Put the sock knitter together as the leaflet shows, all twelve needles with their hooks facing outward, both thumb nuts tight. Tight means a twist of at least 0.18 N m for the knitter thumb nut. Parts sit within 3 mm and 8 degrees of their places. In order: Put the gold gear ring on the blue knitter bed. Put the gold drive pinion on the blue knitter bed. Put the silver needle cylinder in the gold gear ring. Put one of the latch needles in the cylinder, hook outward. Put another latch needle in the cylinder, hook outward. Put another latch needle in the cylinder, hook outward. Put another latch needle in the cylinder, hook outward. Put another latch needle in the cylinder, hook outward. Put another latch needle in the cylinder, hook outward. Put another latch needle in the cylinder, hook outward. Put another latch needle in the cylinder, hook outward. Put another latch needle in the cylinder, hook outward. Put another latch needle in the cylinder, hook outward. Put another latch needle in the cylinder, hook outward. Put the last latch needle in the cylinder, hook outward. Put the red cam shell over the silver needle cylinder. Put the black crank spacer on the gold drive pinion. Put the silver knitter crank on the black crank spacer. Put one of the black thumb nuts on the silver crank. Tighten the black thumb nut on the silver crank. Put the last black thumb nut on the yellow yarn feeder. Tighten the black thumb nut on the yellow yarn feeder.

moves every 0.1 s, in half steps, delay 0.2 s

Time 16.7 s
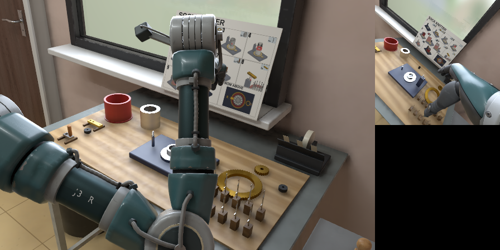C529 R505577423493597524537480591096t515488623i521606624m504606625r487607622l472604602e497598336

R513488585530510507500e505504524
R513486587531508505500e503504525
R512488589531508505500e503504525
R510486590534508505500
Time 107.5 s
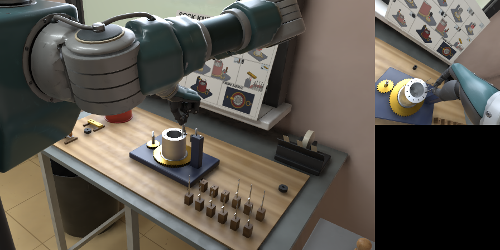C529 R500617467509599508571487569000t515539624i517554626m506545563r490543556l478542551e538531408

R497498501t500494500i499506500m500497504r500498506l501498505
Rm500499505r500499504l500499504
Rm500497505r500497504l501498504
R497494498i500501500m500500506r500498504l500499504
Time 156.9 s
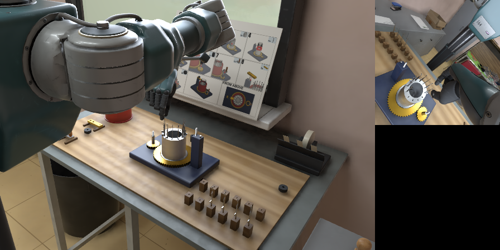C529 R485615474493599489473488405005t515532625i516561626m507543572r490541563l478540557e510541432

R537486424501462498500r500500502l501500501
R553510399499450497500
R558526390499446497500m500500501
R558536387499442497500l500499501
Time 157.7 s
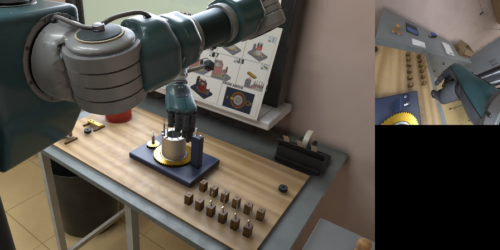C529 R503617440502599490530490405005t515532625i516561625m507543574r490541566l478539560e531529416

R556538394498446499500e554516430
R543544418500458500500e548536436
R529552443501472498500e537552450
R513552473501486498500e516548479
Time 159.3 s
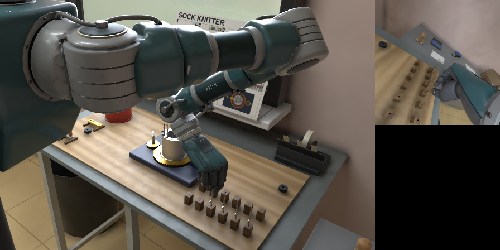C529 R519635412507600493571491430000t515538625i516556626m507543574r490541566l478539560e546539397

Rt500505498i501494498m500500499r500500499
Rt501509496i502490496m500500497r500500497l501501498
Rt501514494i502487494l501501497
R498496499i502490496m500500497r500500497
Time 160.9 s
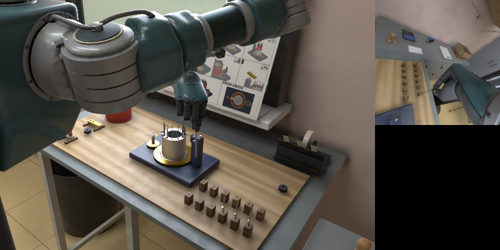C529 R506603438502599489517489402000t515538625i517549625m507544564r490542557l478541552e539526405

R443452608500578500500
R445460605500578500500
R448476600502574501500
R452494590502568501500
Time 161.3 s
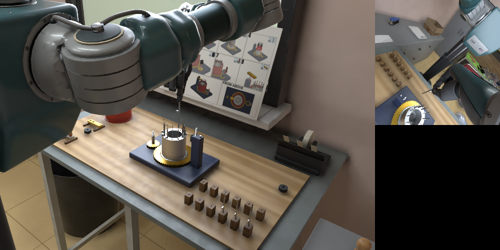C529 R495593460495599489463488408000t515538625i517549625m507544563r490542556l478541551e530526416

R465518563502548501500
R481540530500524500500t504516494i501494497m500501499r500501500
R494546510501508498500
R497544501
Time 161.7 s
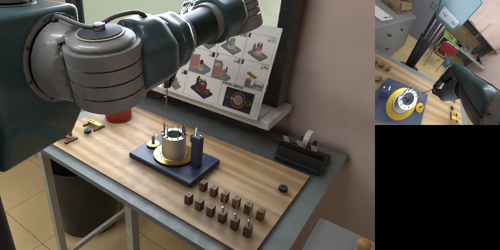C529 R486593476490599491430487430000t515538625i517549625m507544563r490542556l478541551e522530423

R497540498
R497540498
R497536498
R497534498
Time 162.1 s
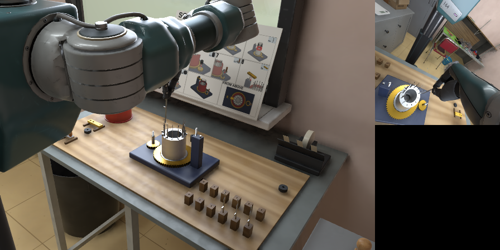C529 R486602477491599492429488431000t515539625i517550625m507545562r490543556l478541551e521535425

R497522498
hold
hold
hold
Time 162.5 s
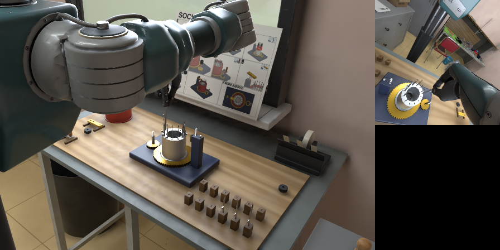C529 R486608477491599492429488431000t515539625i517550625m507545562r490543556l478541551e521539425

R498500499504502500500
R500502500510502499500
R502504501510500499500
R500504500
R497504501503500499500e496498502
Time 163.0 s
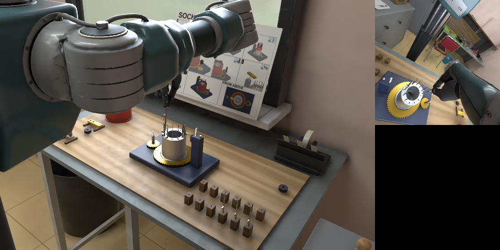C529 R486608477491599495428490431000t515539625i517550625m507545562r490543556l478541551e522539424

R496504500
R497502498
R497502498
R498504499
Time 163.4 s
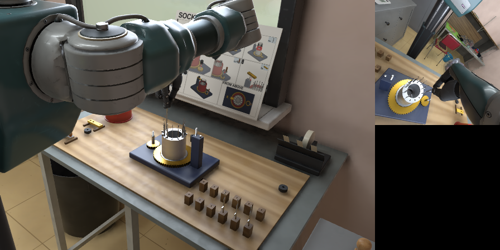C529 R487609477491600498428492431000t515539625i517550625m507545562r490543556l478541551e523538424

R497504498
R497504498
R497504498
R497506498
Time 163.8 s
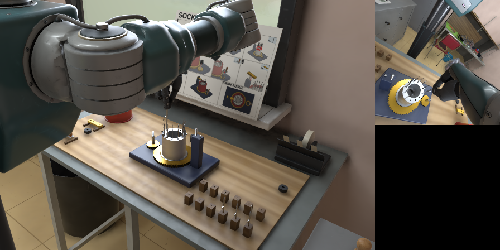C529 R487610477491600498428492431000t515539625i517550625m507545562r490543556l478541551e523538424

R498510499
R498512499
R497512501
R496510500
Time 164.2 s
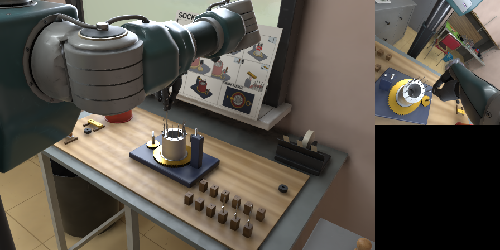C529 R487611477491600498428492431000t515539625i517550625m507545562r490543556l478541551e523539424

R497510498
R497510498
R497512498
R497512498
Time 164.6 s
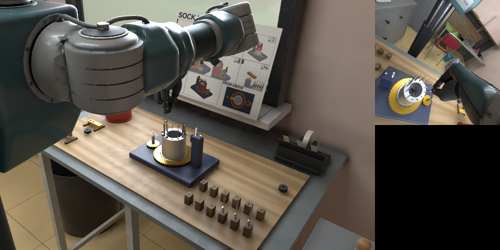C529 R487614477491600498428492431000t515539625i517550625m507545562r490543556l478541551e522541424

R498510499t505516494i501494497
R498508499
hold
hold
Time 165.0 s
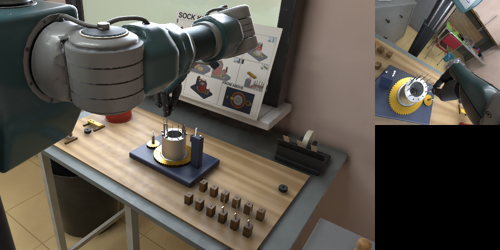C529 R487616477491600498428492431000t515539625i517550625m507545562r490543556l478541551e522542425

hold
R497496498t503512496i501495498
Rt501504499i500499500
R497494498t500499500i500501500
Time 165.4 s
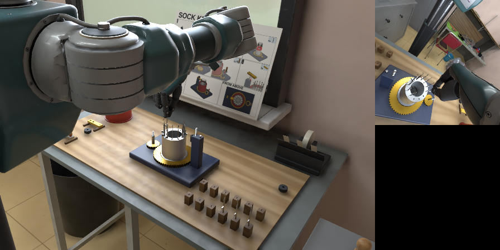C529 R487617477491600498428492431000t516539625i517550625m507545562r490543556l478541551e522543425

Rt500499500
R498494499t500498500i500502501
R497494501t500499500
R497494501t500496499i498509501m500499502r500499501l500499501
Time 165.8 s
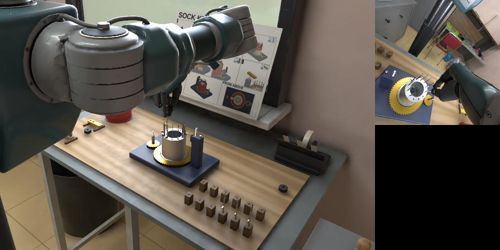C529 R487616477491600498428492431000t516536625i517550625m507545562r490543556l478541551e522542424

Rt500492499i498515500m500499506r500500503l501498503
Rt500495500i498513500r500498506l500499504
Rt499498500i499507499m500500506r500499504
Rt499503500i500500499m500500502r500498506l501499505
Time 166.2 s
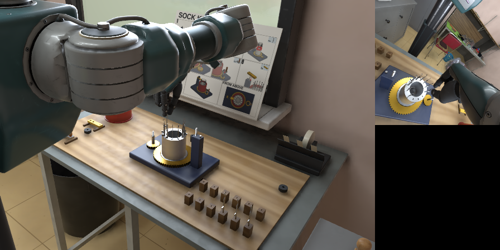C529 R487615478491600498428492431002t516533624i516556627m507544564r490543557l478540552e522542425

R497496498t499502500m500500502r500499505l501499504
R498476496500498500500m499500502r500498503l501499504
R503456488500494500500r500500502
R519460460498474499500m500500502
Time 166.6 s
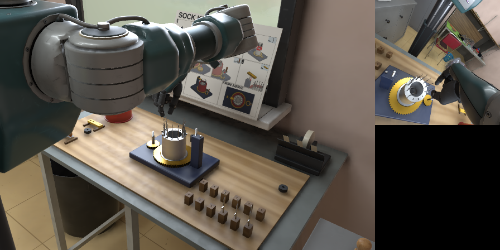C529 R487615478491600498428492431006t515532624i515562625m507544570r490540564l479539557e522542425

R537480427498454499500m500500502
R551504405498438499500m500500502
R558522395498430499500m500500502e538480463
R559530388497428498500
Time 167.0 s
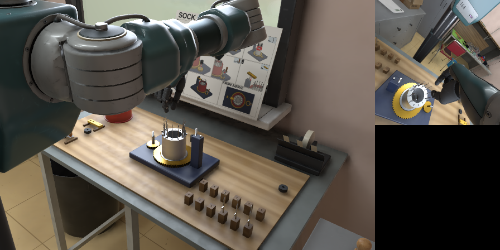C529 R491609470492600496441492420006t515532625i515562625m506544572r490540566l479539559e526536421

R558532387497426498500
R558532387498426496500
R558534387498426496500
R559532386498426496500
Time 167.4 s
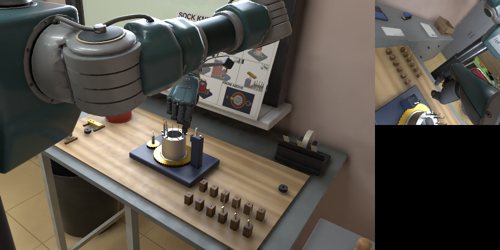C529 R503614448496600493487492401006t515532625i515562625m506544574r490540566l479539559e535532412

R559532386498426496500
R558530387498428496500
R553530394498432496500e540510426
R540540419499448497500e533526438
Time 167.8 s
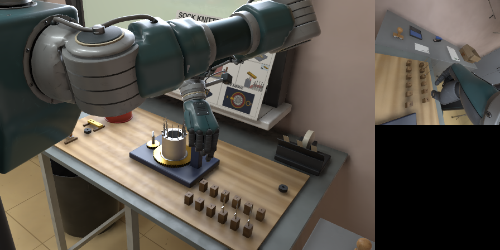C529 R516621425502600492537491408006t515532625i515562625m506544574r490540566l479539559e544530400

R525550447498464499500e525544454
R512552474498482499500e511550479
R502544489e504540493
R498526499501500498500
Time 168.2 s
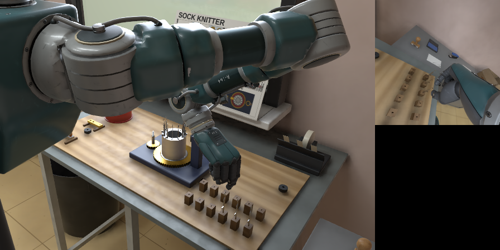C529 R525629408506600493569491428006t515532625i515562625m506544574r490540566l479539559e550535387

hold
hold
hold
R497500498t500506500i500496500
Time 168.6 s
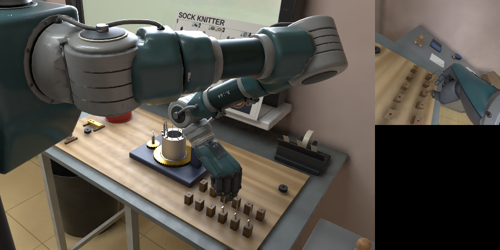C529 R526635407507600493571490430006t515532625i515562625m506544574r490540566l479539559e551540387

hold
R494500498t500506500i500495500
Rt500506500i500495500
Rt500505500i500495500
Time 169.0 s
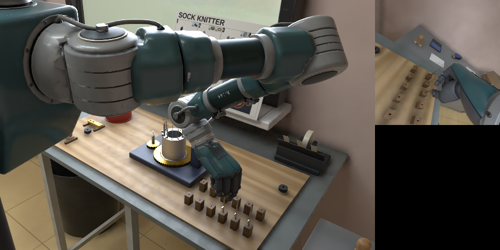C529 R526635407507600493571490430001t515536625i516559625m506544574r490540566l479539559e551540387

Rt500505500i500495500
Rt500504499i500497499
Rt501508497i501493497m500500499r500500499l500501499
Rt501512495i502488495m500500497r500500497l500500497
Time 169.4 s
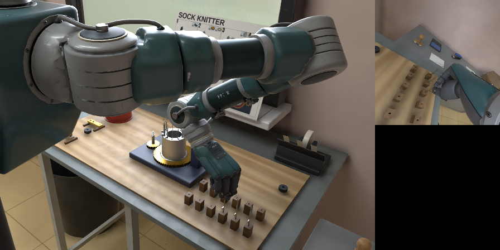C529 R526635407507600493571490430000t515541625i516555626m506544574r490540566l479539559e551540387

Rt502513495i503487495l501500497
R498496499i502487495m500500497r500500497l501500497
R498474499m500500497r500500497l501501497
R498450499m500500497
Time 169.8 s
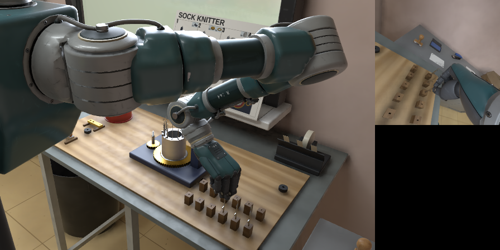C529 R526635407507600493571490430000t515542624i517554625m506544572r490540564l479539557e551540387

R497428501m500500497r500500497l500500498
R494418506500504500500m500500497r499500497l500500498
R483418530500524500500
R472424555498546499500m500500497r500501497l500501498
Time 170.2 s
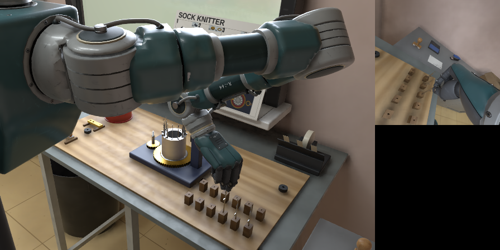C529 R526626407507600493571490430000t515542624i516554625m506544568r491540560l479540554e552535384

R459440578498564499500e474476559
R453452589498572499500e469486568
R450460589500576500500m500501498r499501499l500501499
R451462587499576502500
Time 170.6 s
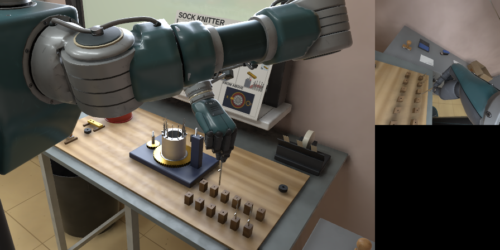C529 R521611417505599491549490413000t515542624i516554625m507544565r490541557l479540552e549529388

R454464587499576502500
R455464590500576500500r500502499
R455462590500576500500
R452462590502576501500
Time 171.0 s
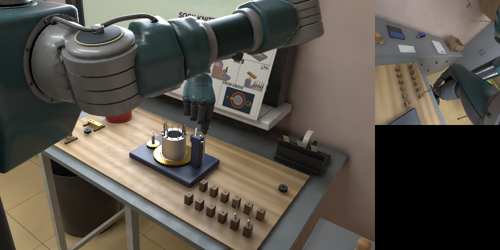C529 R512603435499599489497489401000t515542624i516554625m507545563r490542556l478541551e543528400

R453464589502578501500
R454468587500578500500e478496526
R456472588500576500500
R456478588502576501500
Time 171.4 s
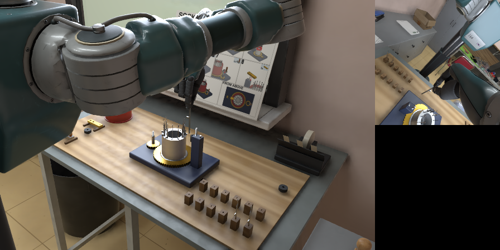C529 R502595454493599490447488416000t515542624i516554625m507545563r490543556l478541551e538529408

R455492585502574501500
R459506576502570501500
R472526551501548498500
R487540525501524498500
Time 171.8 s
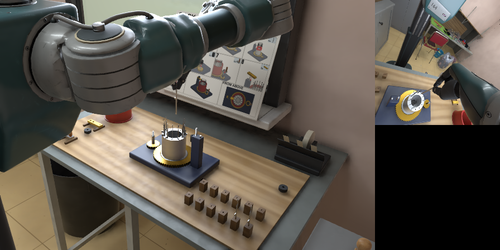C529 R493591472489599495412487455000t515542624i516554625m507545563r490543556l478541551e534529412

R493546507503508499500
R496542500
R497538498
R497538498
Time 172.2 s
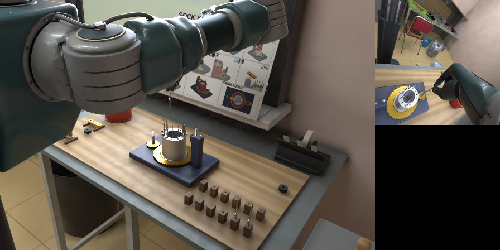C529 R490596480488599497404488476000t515542624i516554625m507545563r490543556l478541551e533532414

R497538498
R497534498
R497522498
hold
